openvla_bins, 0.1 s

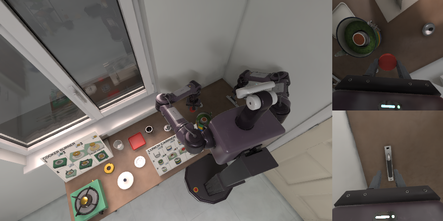R 660 -137 1475, 8 51 86, -87 45 -19, 35. L 224 -15 1315, 9 51 85, -98 -11 16, 51. Base. Camera 2118, -8 -51 -85

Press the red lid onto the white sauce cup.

128 128 128 128 128 128 81 128 128 128 128 128 128 95 128 128 128
